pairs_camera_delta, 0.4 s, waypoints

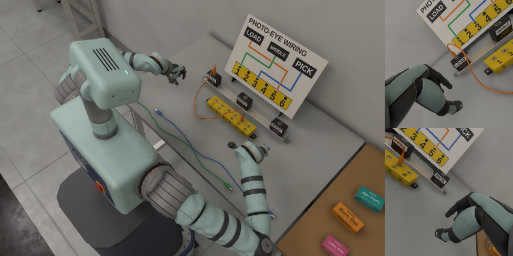R 252 118 1237, -1 50 87, 81 -50 30, 17, tips 13 18 105, 13 61 106, 5 36 62. L -55 -214 1435, 10 56 82, -64 67 -38, 18, tips 13 -18 104, 13 -61 105, 5 -36 62. Base. Camera 1212, 0 -56 -83

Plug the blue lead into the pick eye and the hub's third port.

R: position x=+17 y=+104 z=-41 rotation rx=-22.5 ry=+10.8 rz=-12.8 thumb thumb_x=+0 thumb_y=+0 thumb_z=+0 index index_x=+0 index_y=-1 index_z=+0 middle middle_x=+0 middle_y=+0 middle_z=+0 | L: position x=-58 y=+84 z=-10 rotation rx=+16.1 ry=-15.7 rz=+15.5 grip=+1 thumb thumb_x=+0 thumb_y=+0 thumb_z=+0 index index_x=+0 index_y=+0 index_z=+0 middle middle_x=+0 middle_y=-1 middle_z=+0 | base forward=+0 left=+0 turn_left=+0.0
